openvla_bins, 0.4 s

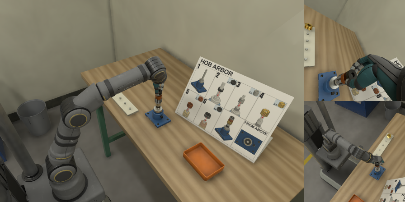R 30 -43 994, -1 76 65, 31 -62 72, 24, tips 13 21 104, 20 58 105, 5 57 105. Base. Camera 781, 1 -76 -65

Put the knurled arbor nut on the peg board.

128 128 128 128 126 125 30 128 128 128 128 128 128 128 128 128 128 128 128
